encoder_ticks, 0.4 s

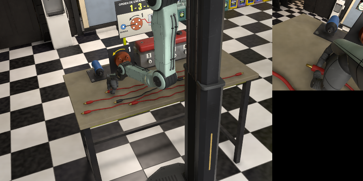R joints 65 -5 89 3 -44 22, 323 -417 4, 29 4 -96, 13 -99 0, 2, tips 22 40 128, 24 70 130, 8 52 80, -13 49 71. Torso joints 845. Base. Camera 458 1224 1074, -15 -82 -55, -97 24 -9
2788,1992,3061,2086,1546,2294,2,22,40,128,24,70,130,8,52,80,-13,49,71,845,0,0,2048

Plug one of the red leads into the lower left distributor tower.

2780,1980,3177,2031,1435,2389,0,23,48,125,26,61,127,8,53,76,-13,50,68,845,0,0,2048
